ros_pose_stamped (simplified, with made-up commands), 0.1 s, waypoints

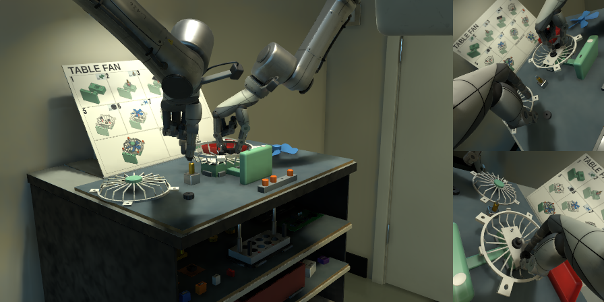R 631 -62 62, 0 -1 -100, 71 70 0, 6, tips 16 34 134, 17 65 135, 7 48 69, -11 45 61. L 520 145 112, 0 0 -100, -94 35 0, 17, tips 15 -27 134, 16 -74 136, 7 -47 80, -11 -43 71. Camera -245 675 346, 75 -62 -25, -64 -77 -2
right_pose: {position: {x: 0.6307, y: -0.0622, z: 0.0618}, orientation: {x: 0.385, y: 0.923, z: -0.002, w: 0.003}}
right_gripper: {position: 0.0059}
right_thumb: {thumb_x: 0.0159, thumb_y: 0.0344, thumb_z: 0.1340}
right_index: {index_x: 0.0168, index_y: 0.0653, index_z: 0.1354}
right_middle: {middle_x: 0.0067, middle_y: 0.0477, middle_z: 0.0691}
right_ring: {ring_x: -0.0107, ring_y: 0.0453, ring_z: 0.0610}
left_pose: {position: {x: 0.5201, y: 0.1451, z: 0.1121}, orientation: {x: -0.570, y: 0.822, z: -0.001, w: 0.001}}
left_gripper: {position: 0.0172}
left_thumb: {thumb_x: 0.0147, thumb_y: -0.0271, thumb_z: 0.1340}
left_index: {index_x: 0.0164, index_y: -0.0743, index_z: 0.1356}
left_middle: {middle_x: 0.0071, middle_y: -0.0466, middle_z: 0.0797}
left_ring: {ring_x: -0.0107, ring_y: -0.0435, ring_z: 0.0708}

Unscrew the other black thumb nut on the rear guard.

right_pose: {position: {x: 0.6310, y: -0.0632, z: 0.0619}, orientation: {x: 0.398, y: 0.917, z: 0.003, w: -0.001}}
right_gripper: {position: 0.0000}
right_thumb: {thumb_x: 0.0159, thumb_y: 0.0361, thumb_z: 0.1335}
right_index: {index_x: 0.0167, index_y: 0.0636, index_z: 0.1345}
right_middle: {middle_x: 0.0067, middle_y: 0.0481, middle_z: 0.0680}
right_ring: {ring_x: -0.0106, ring_y: 0.0452, ring_z: 0.0610}
left_pose: {position: {x: 0.5199, y: 0.1453, z: 0.1121}, orientation: {x: -0.573, y: 0.819, z: -0.003, w: -0.002}}
left_gripper: {position: 0.0179}
left_thumb: {thumb_x: 0.0141, thumb_y: -0.0273, thumb_z: 0.1339}
left_index: {index_x: 0.0171, index_y: -0.0737, index_z: 0.1356}
left_middle: {middle_x: 0.0070, middle_y: -0.0467, middle_z: 0.0800}
left_ring: {ring_x: -0.0107, ring_y: -0.0449, ring_z: 0.0695}
